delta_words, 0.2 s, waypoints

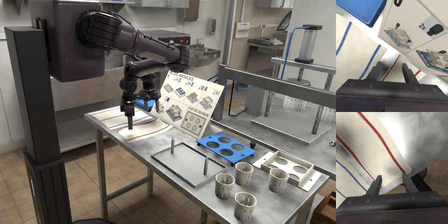R -166 569 1175, 2 100 6, 12 6 -99, 55. L -68 569 1379, 13 98 11, 94 -9 -34, 55. Base. Camera 1501, 2 39 92, 100 -4 0

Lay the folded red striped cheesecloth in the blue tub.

R right 18 up 7 near 13 cw 8 tipleft 2 L left 7 up 5 near 2 tipnear 3 ccw 9 B500500500
